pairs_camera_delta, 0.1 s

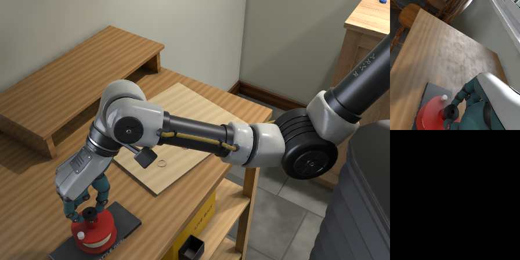R -195 152 768, 0 73 68, -81 39 -43, 11, tips 15 28 124, 15 65 125, 7 45 63, -10 43 56, -22 42 51. Camera 1548, 1 -73 -68

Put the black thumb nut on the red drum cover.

position x=+0 y=+1 z=+1 grip=-11 thumb thumb_x=+1 thumb_y=+9 thumb_z=-2 index index_x=+1 index_y=-9 index_z=-3 middle middle_x=+0 middle_y=+0 middle_z=+0 ring ring_x=+0 ring_y=+0 ring_z=+0 little little_x=+0 little_y=+0 little_z=+0
